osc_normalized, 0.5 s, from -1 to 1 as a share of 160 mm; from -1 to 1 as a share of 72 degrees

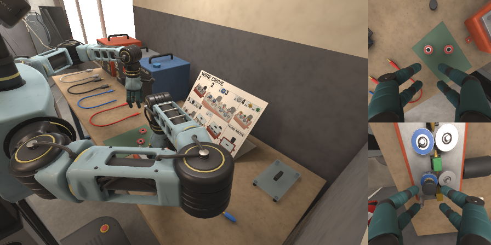R 362 -189 950, 1 -14 -99, 99 -13 3, 36, tips 19 -26 131, 19 26 131, -19 26 131, -19 -26 131. L 438 150 1001, 0 0 -100, -64 -77 0, 28, tips 19 22 131, 19 -22 131, -19 -21 131, -19 22 131. Base. Camera 92 -562 1456, 55 60 -58, 76 -65 6

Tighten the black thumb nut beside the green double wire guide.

[0.065, 0.030, -0.006, 0.004, 0.003, 0.566, 0.35, 0.000, 0.000, 0.000, 0.000, 0.000, 0.000, 0.000, 0.000, 0.000, 0.000, 0.000, 0.000, 0.000, 0.000, 0.000, 0.000, 0.000, 0.000, 0.50, 0.000, 0.000, 0.000, 0.000, 0.000, 0.000, 0.000, 0.000, 0.000, 0.000, 0.000, 0.000, 0.000, 0.000, 0.000]
